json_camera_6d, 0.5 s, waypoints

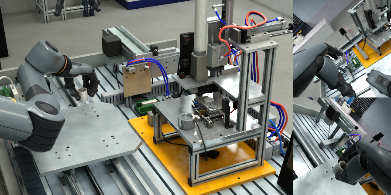R -198 -15 1510, 13 81 58, 65 -51 56, 22, tips 16 25 123, 25 65 125, 6 63 125, -14 57 121. L -202 -259 1429, 2 88 47, -92 20 -34, 96, tips 17 13 122, 29 -106 123, 6 -107 125, -18 -107 121. Camera 760, -2 -88 -47
{"right": {"position": [-0.198, -0.015, 1.510], "rotation": [-0.745, -0.303, 0.594, 0.654, -0.508, 0.561], "gripper": 0.022, "thumb": [0.016, 0.025, 0.123], "index": [0.025, 0.065, 0.125], "middle": [0.006, 0.063, 0.125], "ring": [-0.014, 0.057, 0.121]}, "left": {"position": [-0.202, -0.259, 1.429], "rotation": [0.400, 0.421, -0.814, -0.916, 0.205, -0.344], "gripper": 0.096, "thumb": [0.017, 0.013, 0.122], "index": [0.029, -0.106, 0.123], "middle": [0.006, -0.107, 0.125], "ring": [-0.018, -0.107, 0.121]}}

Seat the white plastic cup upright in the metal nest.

{"right": {"position": [-0.044, -0.031, 1.385], "rotation": [-0.559, -0.497, 0.664, 0.825, -0.418, 0.381], "gripper": 0.007, "thumb": [0.018, 0.040, 0.120], "index": [0.024, 0.055, 0.122], "middle": [0.006, 0.060, 0.123], "ring": [-0.014, 0.058, 0.121]}, "left": {"position": [-0.202, -0.259, 1.428], "rotation": [0.400, 0.421, -0.814, -0.916, 0.205, -0.344], "gripper": 0.096, "thumb": [0.017, 0.013, 0.122], "index": [0.029, -0.106, 0.123], "middle": [0.006, -0.107, 0.125], "ring": [-0.018, -0.107, 0.121]}}
